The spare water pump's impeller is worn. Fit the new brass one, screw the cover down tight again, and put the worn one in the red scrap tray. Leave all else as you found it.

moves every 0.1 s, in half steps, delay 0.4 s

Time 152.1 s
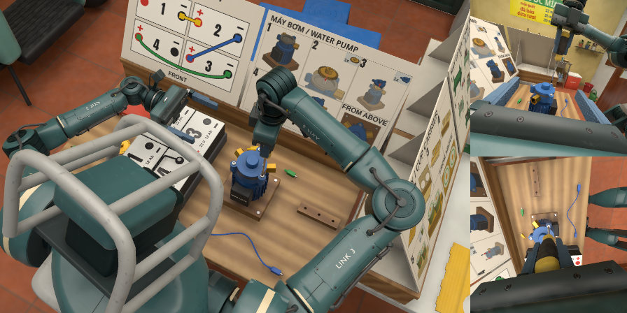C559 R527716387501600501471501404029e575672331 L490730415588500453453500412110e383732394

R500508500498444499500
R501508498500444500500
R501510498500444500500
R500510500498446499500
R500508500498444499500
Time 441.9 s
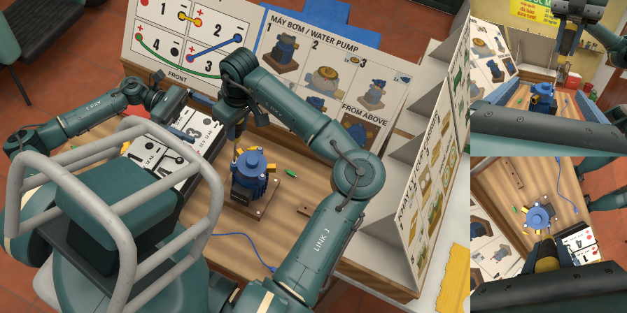C559 R509715397501600499426500433029e559667342 L491730415588500453453500412110e383733395

R501500498500592500500
R500500500500592500500
R500500500500592500500
R500498500500592500500
R500498500500592500500
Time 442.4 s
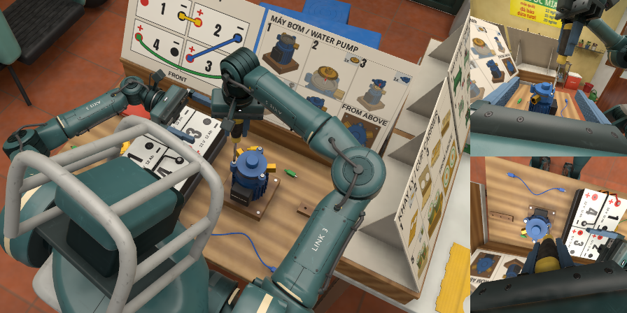C559 R509715397500600499401500512029e558663341 L491730415588500453453500412110e383733395

R500498500500594500500
R498500499500592500500
R500500500500592500500e486474490
R500500500500592500500
R500498500500572500500
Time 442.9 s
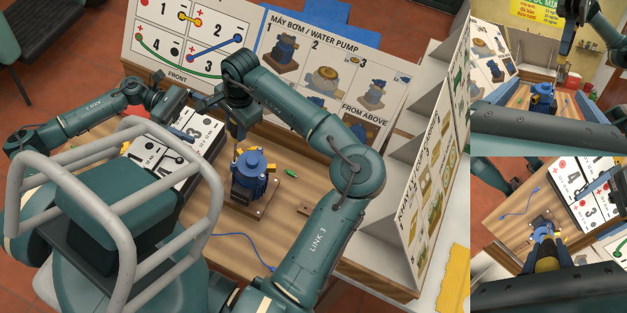C559 R509715397499600499443500582029e557658339 L491730415588500453453500412110e383733395

R500498500500536500500
R500500500
hold
R500500500500500500500
hold
